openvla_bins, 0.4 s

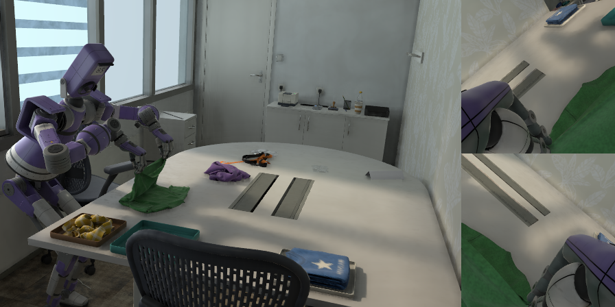R -406 73 2047, 3 97 25, 99 0 -10, 0, tips 12 40 125, 19 49 125, 5 50 126, -13 47 122. L -328 14 2290, 2 98 21, -87 -9 48, 0, tips 16 -42 126, 23 -52 126, 5 -50 126, -12 -47 122. Base. Camera 782, 6 -96 -26

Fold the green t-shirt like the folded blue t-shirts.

128 128 128 128 128 128 1 128 128 128 128 128 128 128 128 128 128 128 128 128 128 128 128 128 128 0 128 128 128 128 128 128 128 128 128 128 128 128 156 132 128
